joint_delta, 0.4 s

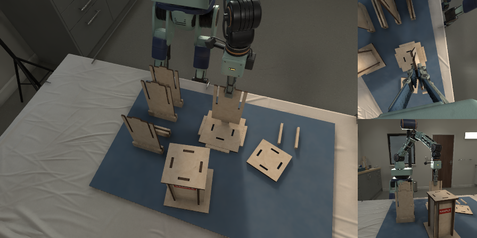R joints -50 48 -19 78 17 56 116, 497 364 212, 0 0 -100, -100 -2 0, 5. Torso joints 387. Base. Camera 1000 425 838, -47 -25 -85, -35 93 -8

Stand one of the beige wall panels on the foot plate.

R500502501501501497500495 B500500500
